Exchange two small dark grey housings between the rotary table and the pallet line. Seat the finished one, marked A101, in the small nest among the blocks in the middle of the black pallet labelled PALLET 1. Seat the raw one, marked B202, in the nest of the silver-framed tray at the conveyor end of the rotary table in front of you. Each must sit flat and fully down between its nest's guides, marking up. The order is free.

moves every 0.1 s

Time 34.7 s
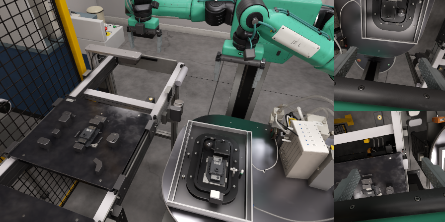C544 R477620466500600500595500469110e460604549 L554611398500600500405500531110e639595397

R502499501 L502499501
R501499500
R501500497499500500500
R501503492497500501500
R501505486494499501500
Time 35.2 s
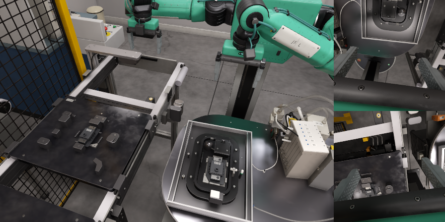C544 R477621465500600498595500469110e459605548 L554611399500600500405500531110e639595397

R500507481492499501500
R500509475491499502500
R500511470489498503500e498503493
R499511465486497503500e499500496
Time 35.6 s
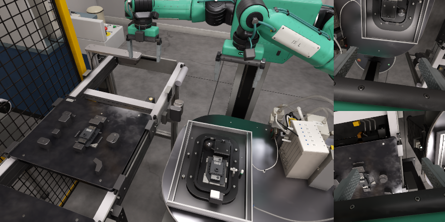C544 R476625453497599485596498471110e459606546 L554611399500600500405500531110e639595397

R498510461484496504500e499502495
R498510457483495505500
R499509454482494506500
R499508451480492508500e499505489
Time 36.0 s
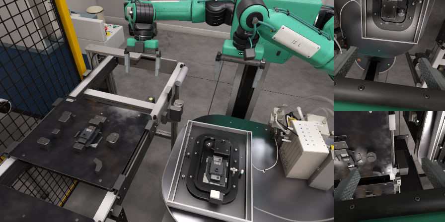C544 R475630437494593464597498478110e459609542 L554611399500600500405500531110e639595397

R499505449478490510500e499502492
R499499449477489513500e499504490
R498495448476487516500e499504488
R497489448476485520500e499503486
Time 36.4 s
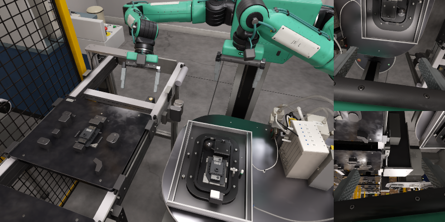C544 R473631411487571431599513495110e458610537 L554611399500600500405500531110e639595397

R496483449476483525500e499501484
R498478452476481531500e499498484
R502475457478480535500e499495483
R508476463480479538500e500495480
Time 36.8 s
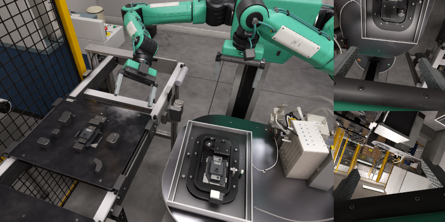C544 R472623389486537408582556510110e458609530 L554611398500600500405500531110e639595397

R515480469483477540500e500493481
R522486476486476541500e500489481
R527494483488476541500e500488483
R530503489491475540500
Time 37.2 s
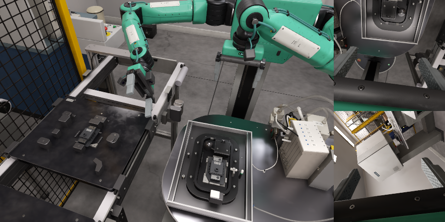C544 R480618377507512401529595514110e458604523 L554611398500600500405500531110e639595397

R529512495495475538500
R526519501497475537500
R521524506499476534500e502486487
R516529510501478532500e502488488
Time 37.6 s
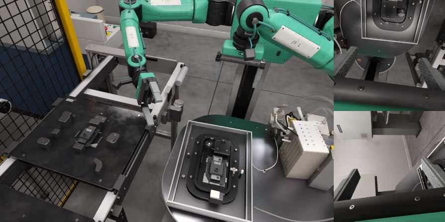C544 R491627376536520409468594508110e458598518 L554611399500600500405500531110e639595397

R510531513503479529500e502488489
R504530515504481526500e502488491
R500529516505484523500e502491492
R497524515505486519500e502491493
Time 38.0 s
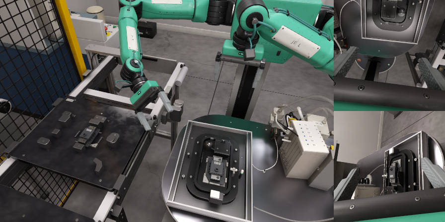C544 R493641383548542423432573497110e459593515 L554611399500600500405500531110e639595397

R495519514505489516500e502492493
R495514512504492512500e501496496
R497510509503494508500e501497495
R498505505502496505500
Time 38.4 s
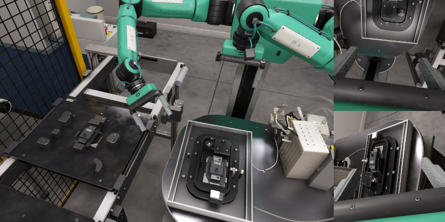C544 R490648388549556433420559491110e459590514 L554611399500600500405500531110e639595397

hold
hold
R502499501
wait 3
R502498501
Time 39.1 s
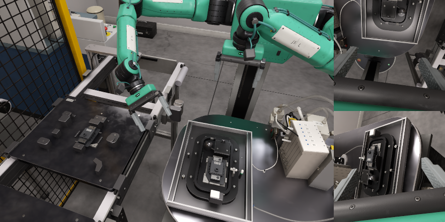C544 R490649388549557434419558490110e459590514 L554611399500600500405500531110e639595397

R503497502
hold
hold
hold
R511502496502501503460 L513498501e512495496
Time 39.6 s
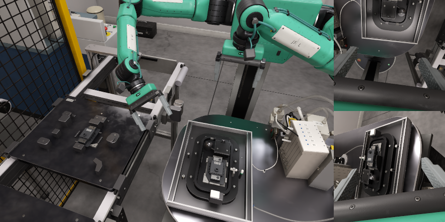C544 R490648388549557434419558490110e459590514 L554611399500600500405500531110e639595397

R521506491504503506460e506488479 L526497501e527490491
R533509484506504509467e510482467 L542496498e543482489
R541512480507505512500e517473455 L552495497e554475490
R545512478507505513500e527463445 L556494498e560470494
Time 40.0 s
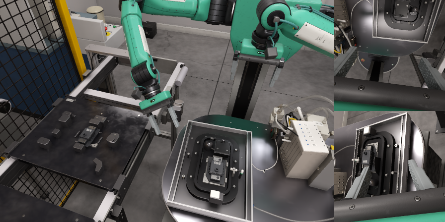C544 R503653381537568437412547500067e464580501 L570610398500600500405500531110e658587393

R544512479508506513500e536459440 L557494501e561467501
R543511481509506513500e543464440 L556493502e561467506
R542510482508506513500e543477445 L556493502e559471510
R541510482508506514500e539494449 L556492502e557484511
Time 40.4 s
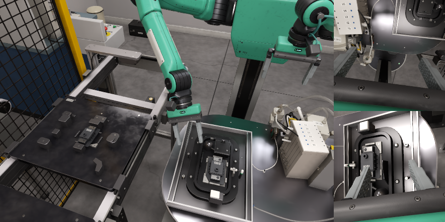C544 R522659372517581444405528512067e482565476 L595608398500600500405500531110e686573395

R542511482508506514500e534509453 L556491502e553498510
R542511482508506513500e532520455 L555492501e550505510
R540510483507506512500e531526458 L551493500e547500514
R532508487505504509500e526523467 L540494500e537493516
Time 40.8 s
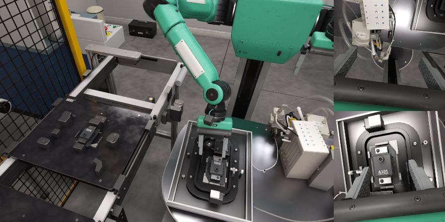C544 R540664363495589454403506523067e496571457 L619605398500600500405500531110e709572400

R521505493504503506500e522514477 L527496501e525496511
R498497503499500499500e498501501 L500499502
R493495505e491497508 L503501501500500500500
R495497504 L499499502
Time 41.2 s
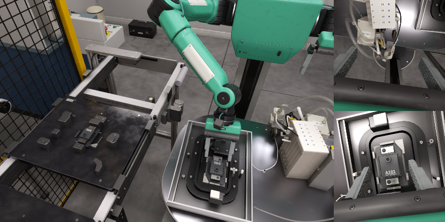C544 R543665362493589455403504524067e498573454 L621605398500600500405500531110e712571401

R501500501500499500500
L501500500
L499500501
L491500502
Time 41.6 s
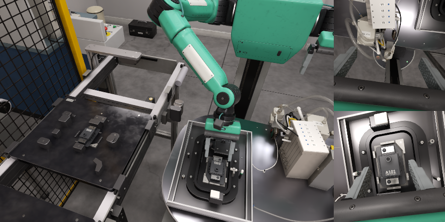C544 R543665362493589455403504523067e498573454 L621605398500600500405500531110e711572401

L482501502
L477501502
L478501501
L487501501
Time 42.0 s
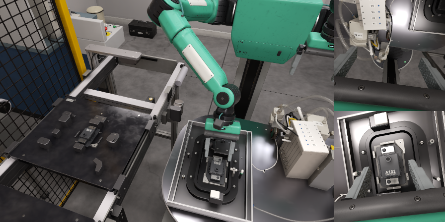C544 R543665362493589455403504523067e498573454 L612606398500600500405500531110e703571399

L496500501
hold
hold
hold
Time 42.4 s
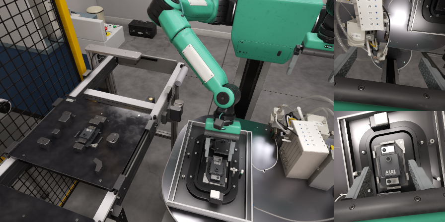C544 R543665362493589455403504523067e498573454 L611606398500600500405500531110e702570398

hold
L500499502
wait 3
R501506499501501501500e501514494
R502514498501501502500e501522491
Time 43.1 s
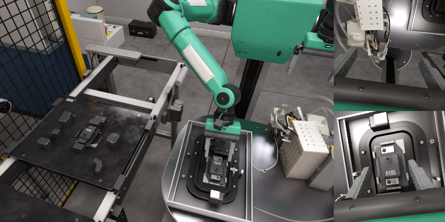C544 R543666362492589456403503524067e498575454 L611606398500600500405500531110e702570398

R502520498501501502500e504521490 L500499501
R502520498501500502500
R502519499501500502500
R501515500
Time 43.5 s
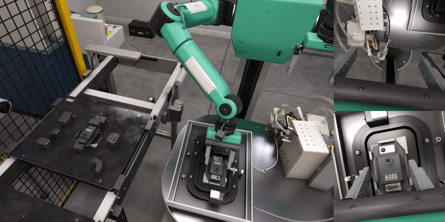C544 R544675361489590458403500524067e500582450 L611606398500600500405500531110e702570398

R500514501
R500512501
R500507501
hold
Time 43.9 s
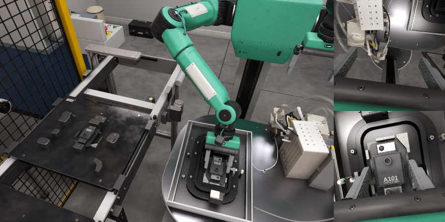C544 R544680360489590458403500524067e500585449 L611606398500600500405500531110e702570398

hold
hold
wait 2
R498499502
hold
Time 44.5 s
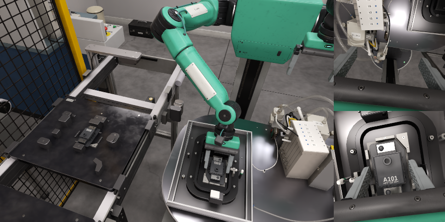C544 R544680361489590458403500524067e500585449 L611606398500600500405500531110e702570398

hold
hold
R501500501500500500460
R500500501500500500460
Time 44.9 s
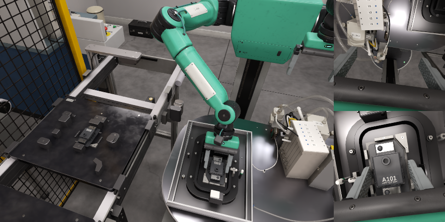C544 R544681361489590458403500524054e500585449 L611606398500600500405500531110e702570398

R500499501500500500460
R500499501500500500490
R500493501500500500490
R500483501500500500490
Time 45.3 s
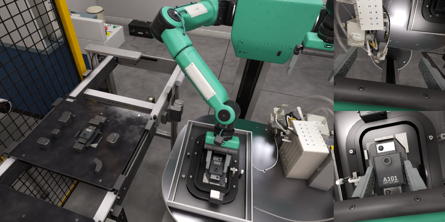C544 R543680361489590458403500524051e500585449 L611606398500600500405500531110e702570398

R500475502500499500500e499487504
R499471503500496500500e496485507
R490475508500494500500e488490512
R477486517500494500500e477494521
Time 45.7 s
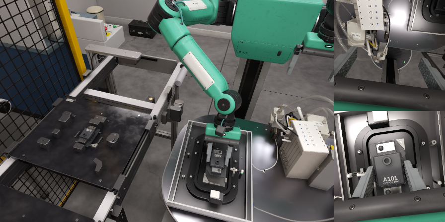C544 R542669362491590457402500519051e497578453 L611606398500600500405500531110e702570398

R467496525500493500500e470497528
R461501529500492499500e462509535
R458504531500492499500e459517540
R458504531500492500500e465516539
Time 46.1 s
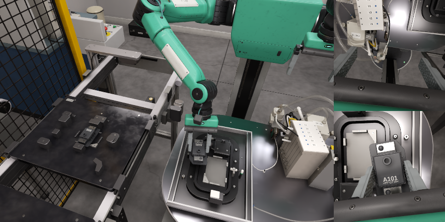C544 R525669374497590456400500508051e480580469 L611606398500600500405500531110e702570398

R459502531500492500500e470508541
R460502531500492500500e474508541
R459502531500492500500e473520545
R459503531500493500500
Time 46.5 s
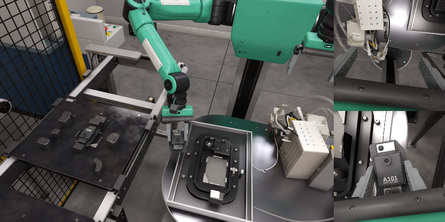C544 R507670387503590456400500495051e467586490 L611606398500600500405500531110e702570398

R459503531500493500500
R462503530500492500500
R462503530500492501500
R461503531500492501500
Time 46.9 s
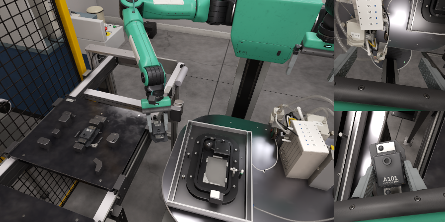C544 R488672401507590456401500483051e460592510 L611606398500600500405500531110e702570398

R461502531500492500500e494508535
R460502530500492500500
R459502529500492500500
R460503530501492500500
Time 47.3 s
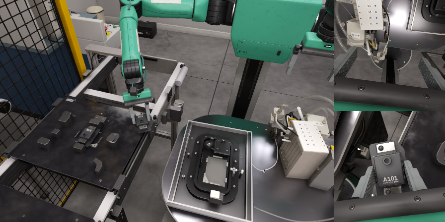C544 R470674414513590458404500471051e458596527 L611606398500600500405500531110e702570398

R461505530500492500500
R464510529500493501500
R473516522500493501500
R486524512500493500500
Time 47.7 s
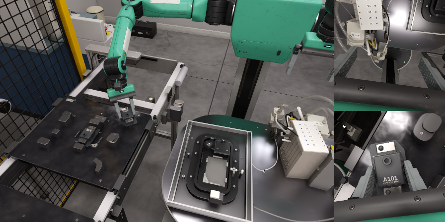C544 R454679426518590460408500460051e458600536 L611605398500600500405500531110e702570398

R494526505500494500500
R498521501
R500513501500499501500e500499490 Le498502499
hold
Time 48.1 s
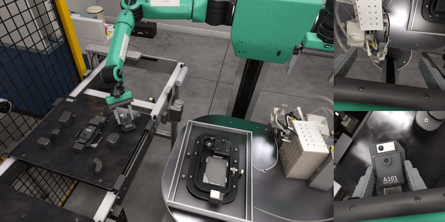C544 R452689427520590461411500455051e458601533 L611606398500600500405500531110e702571398

R502498501
hold
hold
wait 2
R502498500
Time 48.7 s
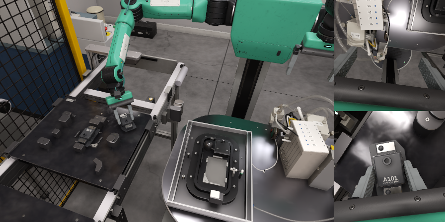C544 R452689427520590461411500455051e458601533 L611606398500600500405500531110e702571398

R503498500
hold
hold
hold
R501500500
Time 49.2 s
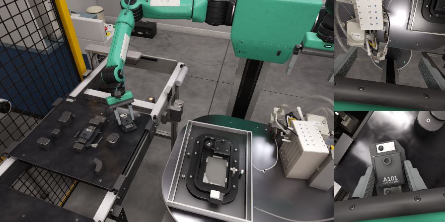C544 R453689427520590461411500455051e458601533 L611606398500600500405500531110e702571398

R501502501
R501502501
R501502501
R501502501
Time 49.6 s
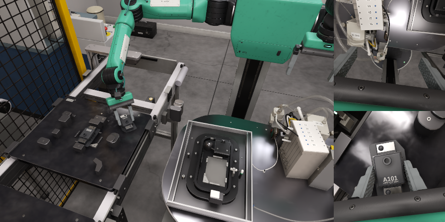C544 R452691427520590461411500455051e458602532 L611606398500600500405500531110e702571398

R501503501
R501504501
R501498501
hold
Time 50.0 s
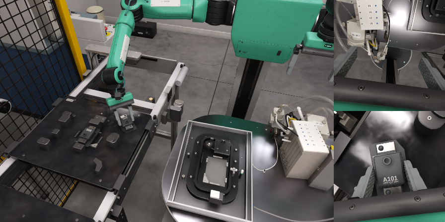C544 R452691427520590461411500455051e458602532 L611606398500600500405500531110e702571398

hold
hold
hold
hold
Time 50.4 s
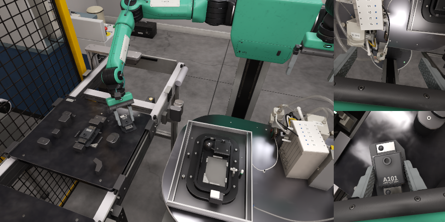C544 R452691427520590461411500455051e458602532 L611606398500600500405500531110e702571398

R501499501500500500515
hold
hold
hold
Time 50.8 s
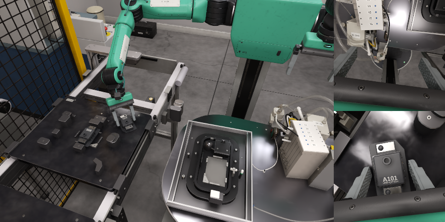C544 R452691427520590461411500455066e458602532 L611606398500600500405500531110e702571398

R502494500
R501483501
R501475501500501500500
R501475500500505500500
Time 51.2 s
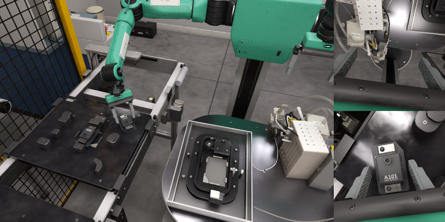C544 R452685427520590461410500455066e458601535 L611606398500600500405500531110e702571398

R499479499500509500500
R495485497500510500500
R487490493500511500500
R475493486500514500500
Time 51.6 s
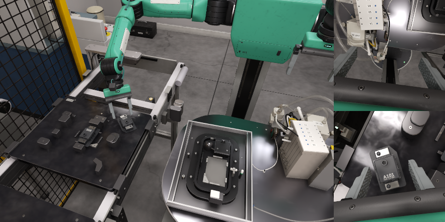C544 R449678425514590458405500470066e458600536 L611606398500600500405500531110e702571398

R466494483500517500500
R465495483500518501500
R466496484500519501500e501493477
R466496484500519501500
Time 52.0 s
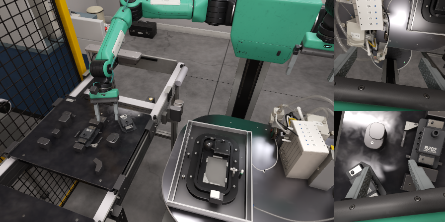C544 R433677418502590456400501497066e458598527 L611606398500600500405500531110e702571398

R466495484500518501500
R467496485500518501500
R470496486499517501500
R477496489499513500500
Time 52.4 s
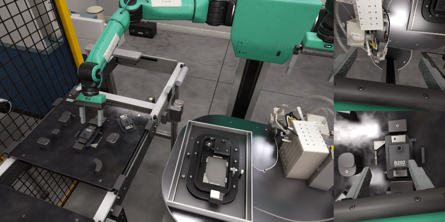C544 R418676411490590457403500524066e459597516 L611606398500600500405500531110e702571398

R486497493500508500500
R495498498
R500498500500501501500
R501498501
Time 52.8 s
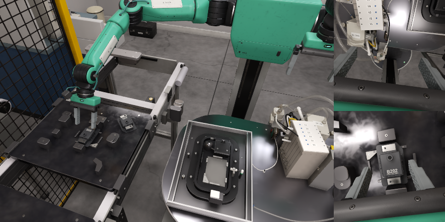C544 R414675409487590458405501531066e459597513 L611606398500600500405500531110e702571398

hold
hold
R501508499
R500517497
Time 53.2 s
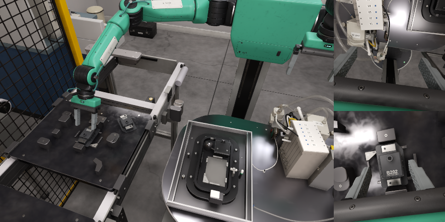C544 R414678408487590458405500531066e459597512 L611606398500600500405500531110e702571398

R499521498
R500520499
R501517500
R502514500
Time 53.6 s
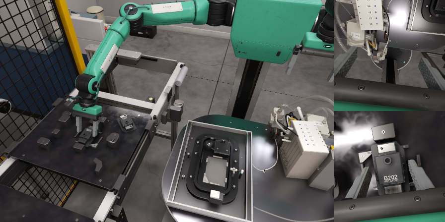C544 R413687407487590458405500531066e460602508 L611606398500600500405500531110e702571398

R501508501
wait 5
R502498501
hold
hold
hold
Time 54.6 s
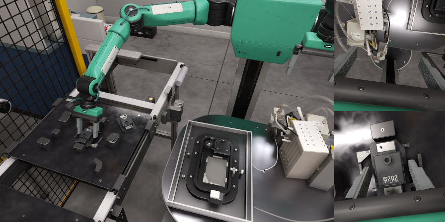C544 R413689407487590458405500531066e460603507 L611606398500600500405500531110e702571398

R501498501500500501460
R501498501500500501460
R502498501500500500460
R502498501500500500490
